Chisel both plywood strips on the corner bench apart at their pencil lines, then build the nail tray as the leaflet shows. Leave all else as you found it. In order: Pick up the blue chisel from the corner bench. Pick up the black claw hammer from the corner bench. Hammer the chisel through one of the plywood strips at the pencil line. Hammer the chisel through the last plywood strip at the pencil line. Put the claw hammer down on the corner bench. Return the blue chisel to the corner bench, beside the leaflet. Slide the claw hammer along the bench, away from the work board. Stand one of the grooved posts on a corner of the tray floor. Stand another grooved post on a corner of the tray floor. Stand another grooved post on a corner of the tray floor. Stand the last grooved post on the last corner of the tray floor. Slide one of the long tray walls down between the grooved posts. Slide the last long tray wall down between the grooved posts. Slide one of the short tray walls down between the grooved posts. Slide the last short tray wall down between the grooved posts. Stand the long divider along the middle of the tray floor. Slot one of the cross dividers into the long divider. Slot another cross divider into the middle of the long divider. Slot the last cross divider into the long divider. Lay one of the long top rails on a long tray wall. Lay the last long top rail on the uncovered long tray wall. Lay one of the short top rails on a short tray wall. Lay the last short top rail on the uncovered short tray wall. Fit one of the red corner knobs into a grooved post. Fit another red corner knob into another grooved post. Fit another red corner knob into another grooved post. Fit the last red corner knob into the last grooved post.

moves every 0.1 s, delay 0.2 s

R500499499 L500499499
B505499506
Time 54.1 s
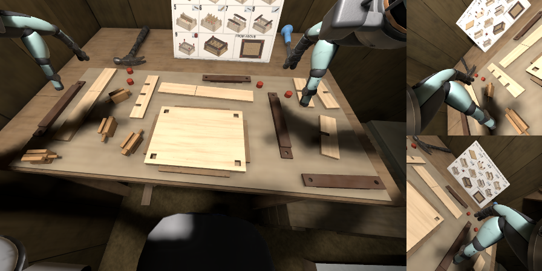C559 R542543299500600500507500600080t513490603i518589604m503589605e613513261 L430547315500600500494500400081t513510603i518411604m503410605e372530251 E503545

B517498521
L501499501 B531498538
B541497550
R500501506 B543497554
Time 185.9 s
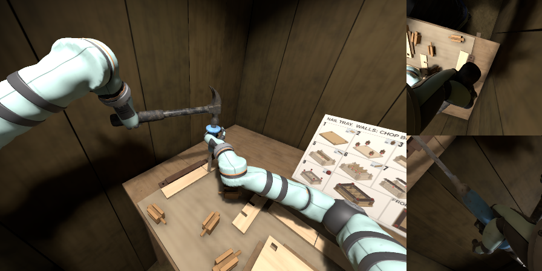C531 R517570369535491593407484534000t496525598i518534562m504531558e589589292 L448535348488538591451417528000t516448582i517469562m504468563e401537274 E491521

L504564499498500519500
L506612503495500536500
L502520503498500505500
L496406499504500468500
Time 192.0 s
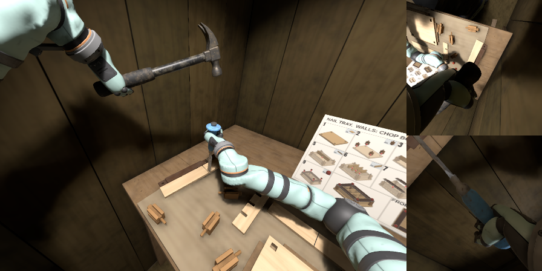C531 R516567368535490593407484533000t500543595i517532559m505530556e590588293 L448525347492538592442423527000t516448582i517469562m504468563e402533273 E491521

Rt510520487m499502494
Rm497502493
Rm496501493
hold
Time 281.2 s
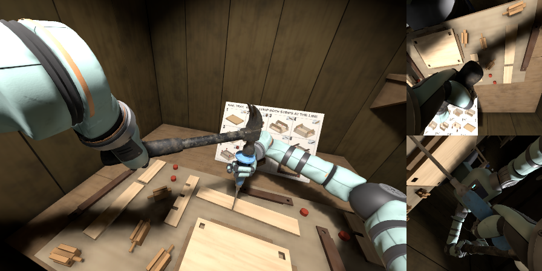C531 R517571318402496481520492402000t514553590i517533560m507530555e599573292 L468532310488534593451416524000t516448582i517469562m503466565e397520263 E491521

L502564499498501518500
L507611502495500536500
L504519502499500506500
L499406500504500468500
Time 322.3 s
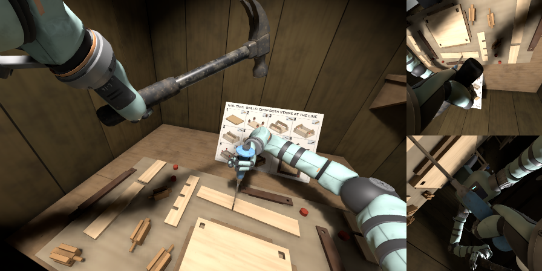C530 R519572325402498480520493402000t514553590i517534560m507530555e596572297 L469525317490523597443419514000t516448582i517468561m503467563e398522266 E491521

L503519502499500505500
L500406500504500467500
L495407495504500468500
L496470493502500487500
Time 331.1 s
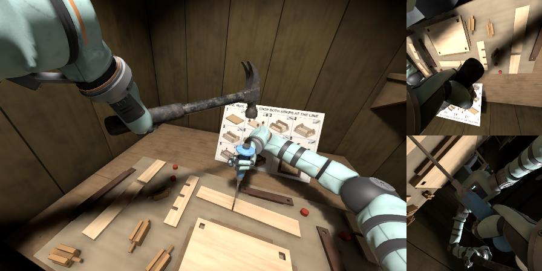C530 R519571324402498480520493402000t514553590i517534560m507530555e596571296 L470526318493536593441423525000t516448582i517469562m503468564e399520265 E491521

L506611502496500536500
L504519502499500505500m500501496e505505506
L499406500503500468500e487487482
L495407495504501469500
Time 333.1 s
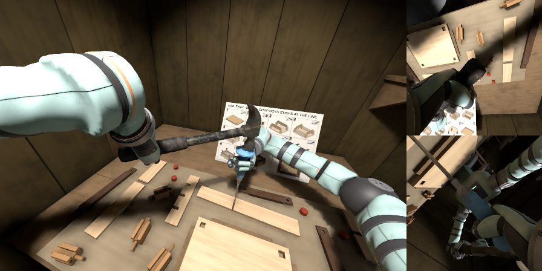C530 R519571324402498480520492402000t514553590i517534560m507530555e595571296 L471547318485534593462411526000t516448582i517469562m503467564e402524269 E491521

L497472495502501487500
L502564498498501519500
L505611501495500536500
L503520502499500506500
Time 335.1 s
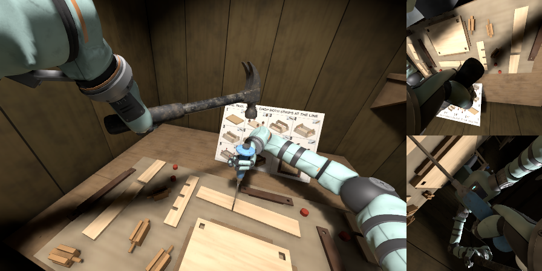C530 R519572324402498480520493402000t514553590i517534560m507530555e596571296 L470526318492535593442422525000t516448582i517469562m503467564e400520265 E491521

L505612502496500536500
L503520502499500506500
L500406500503500468500
L496407495504500469500
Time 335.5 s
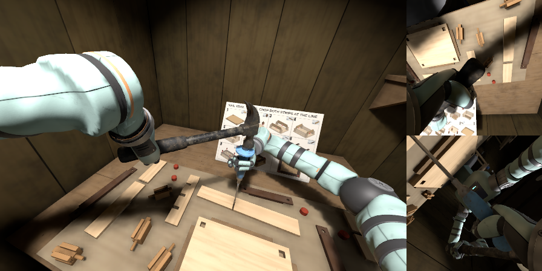C531 R519571324402498480520492402000t514553590i517534560m507530555e595571295 L471547318485534593461412527000t516448582i517469562m503467564e401524269 E491521

L496470493502500488500
L501564498498500519500
L505611502496500536500
L503519502499500505500
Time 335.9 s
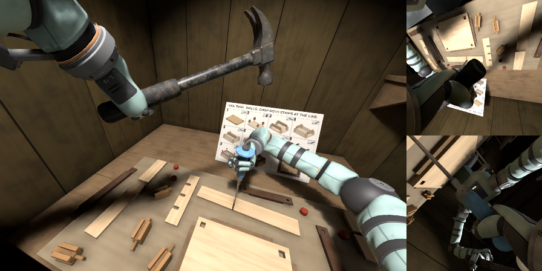C530 R519572325402498480521493402000t514553590i517534560m507530555e596572297 L470537318489534593452416525000t516448582i517469562m503467563e401523269 E491521

L500407500503500468500
L495408495503500469500
L496471494502500487500
L502564499498500519500
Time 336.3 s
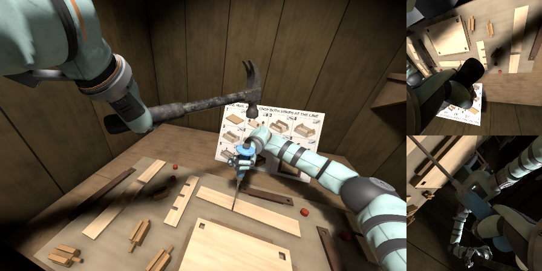C530 R519571324402498480520493402000t514553590i517534560m507530555e596571296 L470525318493535593442422524000t516448582i517469562m503467564e399519264 E491521

L505611502495500536500m500501496e522523530
L503520502499500506500e506507508
L499407500504500468500e487486481
L495408495504500468500
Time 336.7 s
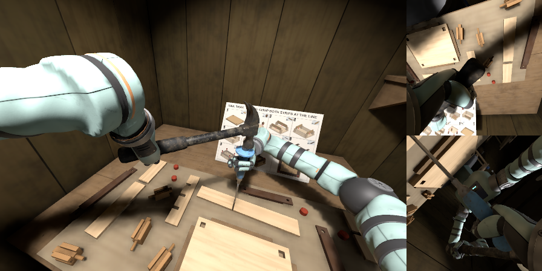C530 R519572325402498480521492402000t514553590i517534560m507530555e595571295 L470547318485534593461412526000t516448582i517469562m503467564e401525269 E491521

L496469493502501487500
L502564498498501519500
L505612502495500536500
L503519502498500506500
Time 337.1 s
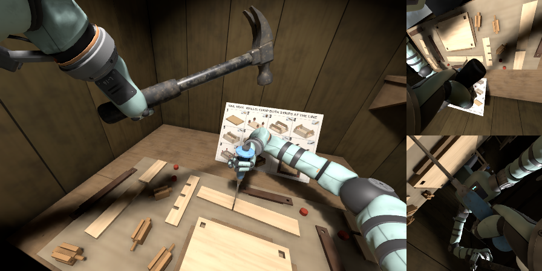C530 R519572325402498480520493402000t514553590i517534560m507530555e596572297 L470538318489534593452416525000t516448582i517469562m503467563e401523269 E491521

L500406500503500468500
L496407495504500468500
L496458494
hold
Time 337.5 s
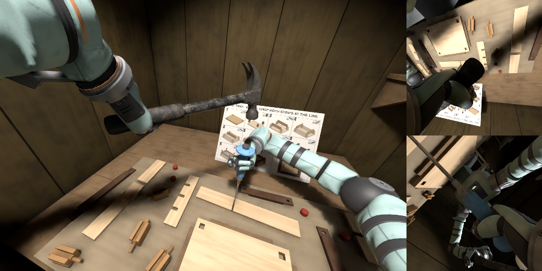C530 R519572324402498480520493402000t514553590i517534560m507529555e596571296 L470525318494535594440424524000t516448582i517469562m503468564e399520265 E491521

hold
L502497501500499496500
hold
hold
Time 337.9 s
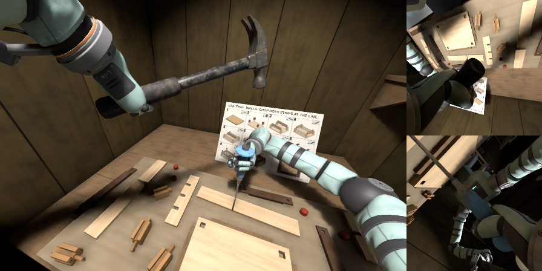C530 R519572325402498480521492402000t514553590i517534560m507529555e595572296 L470525318494535594441423524000t516448582i517469562m503466565e399520265 E491521

hold
hold
hold
R500499499500500501500
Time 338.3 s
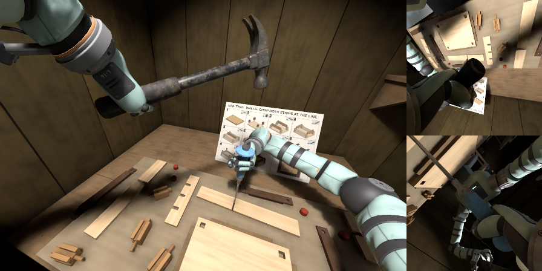C530 R519572325402498480520493402000t514553590i517534560m507529555e596572296 L470524318494534594441423524000t516448582i517469562m503466564e399520265 E491521

R500496498
R500493497500500501500
R499492496500500500500
R499494496
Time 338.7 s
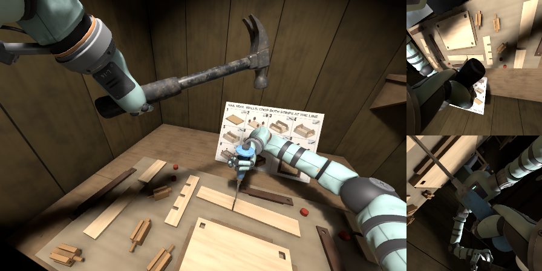C531 R519570324402498480520493402000t514553590i517534560m507529555e596571295 L470524318494534594441423524000t516448582i517469562m503466564e399520264 E491521

R499496497 L499497497
hold
hold
hold
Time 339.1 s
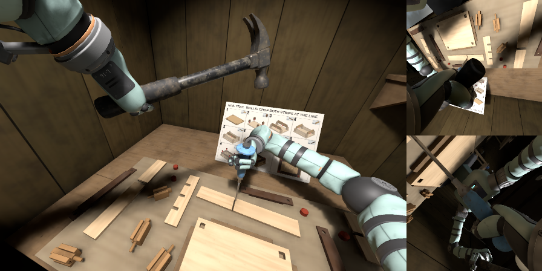C530 R519569324402498480521493402000t514553590i517534560m507529555e596571295 L470524318494534594441423524000t516448582i517469562m503466564e399520264 E491521

hold
R498498504
R496498511500501500500
R494498515
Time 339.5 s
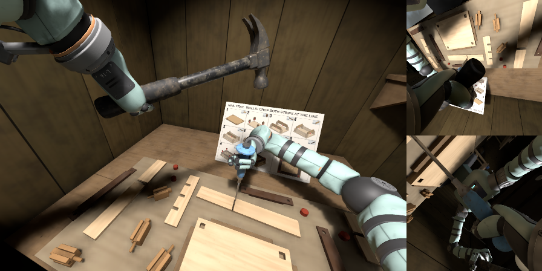C530 R519570325402498479521493402000t514553590i517534560m507529555e595571296 L470524318494534594441423524000t516448582i517469562m503466564e399520264 E491521

R494499515501501500500
R495500511501501500500
R497502507
R498504502
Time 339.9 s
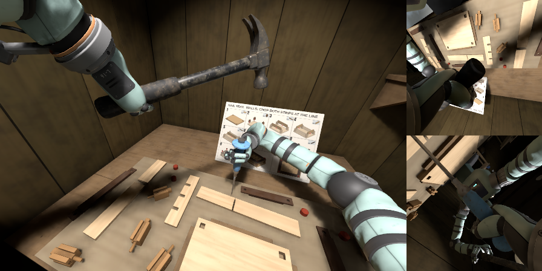C530 R517570332402497481520493402000t514553590i517534560m507529555e588570299 L470524318494534594441423524000t516448582i517469562m503466564e399520264 E491521

R499506498
R498503494
R497499492
R497498491
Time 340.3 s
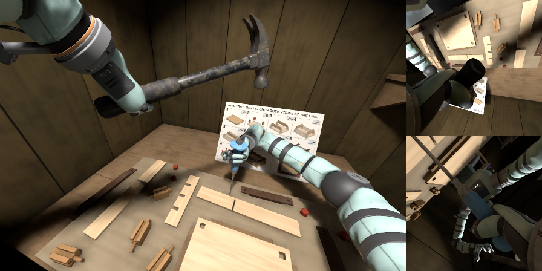C530 R516573332402497481519493402000t514553590i517534560m507529555e587571300 L470524318494534594441423524000t516448582i517469562m503466564e399520264 E491521

R497498491
R497498491
R497498492
R498497495
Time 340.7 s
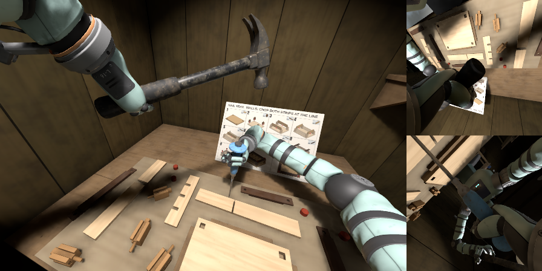C530 R515573329402497481519493402000t514553590i517534560m507529555e589572298 L470524318494534594441423524000t516448582i517469562m503466564e399520264 E491521

R500495498
R501490501
R501485502
R501477501
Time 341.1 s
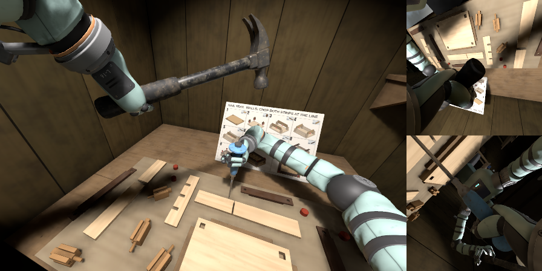C530 R515571330402497481519493402000t514553590i517534560m507529555e589572298 L470524318494534594441423524000t516448582i517469562m503466564e399520264 E491521

R502471498
R510475494
R520482491
R526486490
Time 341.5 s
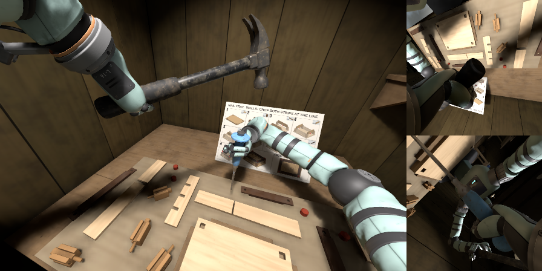C530 R518560329402497481519493402000t514553590i517534560m507529555e591567298 L470524318494534594441423524000t516448582i517469562m503466564e399520264 E491521

R528488490
R526488490
R522490490
R513493493
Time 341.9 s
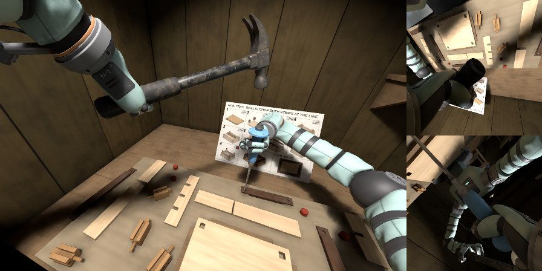C530 R530556326402497481519493402000t514553590i517534560m507529555e600565294 L470524318494534594441423524000t516448582i517469562m503466564e399520264 E491521

hold
hold
hold
hold
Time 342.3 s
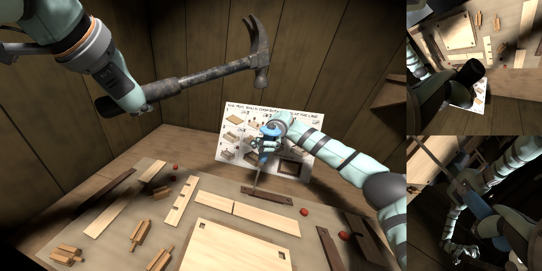C530 R532555325402497481519493402000t514553590i517534560m507529555e602564292 L470524318494534594441423524000t516448582i517469562m503466564e399520264 E491521

hold
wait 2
R484506495501499500500 L499497497503500497500
R469515493501497500500e484508510 L499497496506499497500
R466519493500497500500e481510511 L498497495507499497500
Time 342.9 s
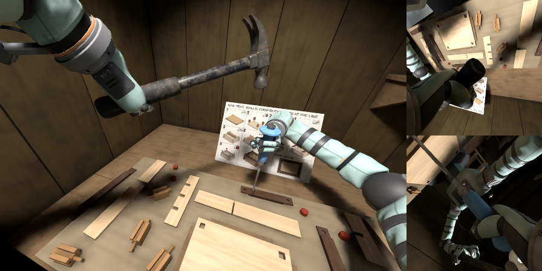C530 R532555325402497481519493402000t514553590i517534560m507529555e601565293 L470524318494534594441423524000t516448582i517469562m503466564e399520264 E491521

R472521494500497500500e483512508 L498497495506499497500
R484522495e489512505 L500497496504499497500
R495521497501500500500e495511501
R500513498e497507500 L501497497
